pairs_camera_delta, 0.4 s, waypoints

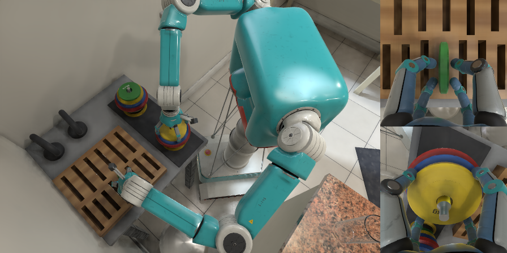R -69 3 917, -2 47 88, -91 35 -21, 104, tips 0 -58 124, 60 0 124, 0 59 124, -57 0 124. L -232 205 846, -39 11 91, 2 -99 13, 34, tips 0 24 123, 24 0 123, 0 -24 123, -24 0 123. Base. Camera 1670, 2 -47 -88

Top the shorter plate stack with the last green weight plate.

R: position x=+0 y=-1 z=-1 rotation rx=+0.1 ry=+0.0 rz=+0.0 grip=-15 thumb thumb_x=-1 thumb_y=+22 thumb_z=-1 index index_x=-29 index_y=-2 index_z=-1 middle middle_x=-4 middle_y=-29 middle_z=-2 ring ring_x=+33 ring_y=-3 ring_z=-4 | L: position x=+0 y=+1 z=+0 rotation rx=-0.1 ry=-0.1 rz=-0.1 grip=-3 thumb thumb_x=+0 thumb_y=-2 thumb_z=+0 index index_x=-3 index_y=+0 index_z=+0 middle middle_x=+0 middle_y=+3 middle_z=+0 ring ring_x=+2 ring_y=+0 ring_z=+0 | base forward=+0 left=+0 turn_left=+0.0
